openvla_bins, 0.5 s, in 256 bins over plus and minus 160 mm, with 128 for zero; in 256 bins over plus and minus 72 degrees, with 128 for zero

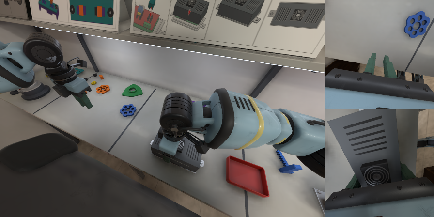R 32 147 404, 0 66 75, -40 69 -61, 80. L -314 -18 445, -1 66 75, 92 31 -26, 22. Base. Head 23 49. Camera 426, 0 -66 -75

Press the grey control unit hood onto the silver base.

128 123 122 128 128 128 160 128 128 128 128 128 128 50 128 128 128 128 128
